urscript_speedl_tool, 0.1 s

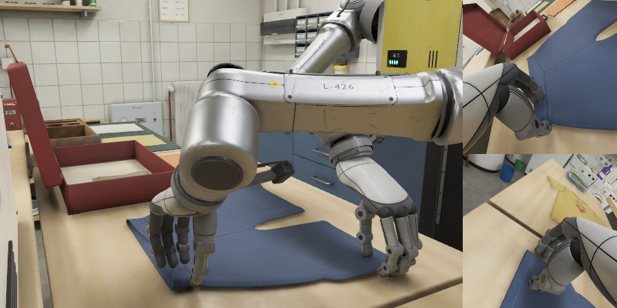R 222 294 574, 0 100 0, 41 0 -91, 41, tips 14 22 134, 25 79 135, 6 79 135, -11 80 131. L -61 284 531, -4 100 8, 52 9 -85, 41, tips 14 -22 134, 25 -79 135, 6 -80 135, -11 -80 131. Base. Camera 311, 0 23 97, 100 1 0

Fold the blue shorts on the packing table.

speedl(in_tool([0.000, 0.000, 0.000, 0.00, 0.00, 0.00]), a=5) # right
rq_move(156) # right
set_thumb([0.000, 0.000, 0.000]) # right
set_index([0.000, 0.000, 0.000]) # right
set_middle([0.000, 0.000, 0.000]) # right
set_ring([0.000, 0.000, 0.000]) # right
speedl(in_tool([0.004, 0.006, 0.005, 0.00, 0.00, 0.00]), a=5) # left
rq_move(155) # left
set_thumb([0.000, 0.000, 0.000]) # left
set_index([0.000, 0.000, 0.000]) # left
set_middle([0.000, 0.000, 0.000]) # left
set_ring([0.000, 0.000, 0.000]) # left
set_base([0.000, 0.000, 0.00])
